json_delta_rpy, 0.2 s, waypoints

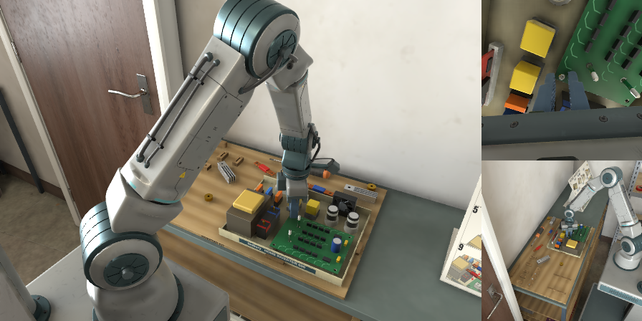R 490 -101 50, 0 -1 -100, -85 -53 0, 16. Base. Camera -158 -390 702, 67 47 -57, 56 -83 -2

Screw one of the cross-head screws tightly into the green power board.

{"arm": {"position": {"x": -0.1, "y": 0.0, "z": -2.7}, "rotation": {"roll": 0.0, "pitch": 0.0, "yaw": 29.8}}}
